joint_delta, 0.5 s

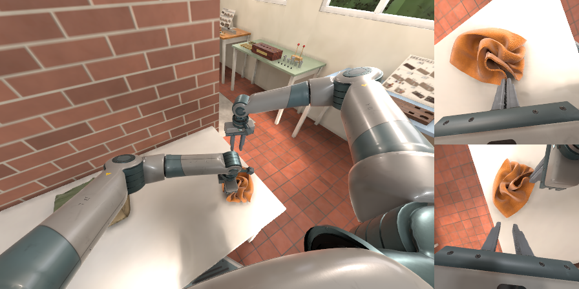R joints 90 45 -113 99 86 -67 -115, 602 -284 961, 0 0 -100, 17 99 0, 34. L joints 63 -7 -102 86 59 -81 1, 452 -180 850, 8 -1 -100, -99 13 -8, 3. Torso joints 857. Base. Head -18 48. Camera 132 -27 1580, 63 -21 -75, -31 -95 0

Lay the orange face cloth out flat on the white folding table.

R504526500512497499711500 L539530558567576438562497 B500500500 E500500
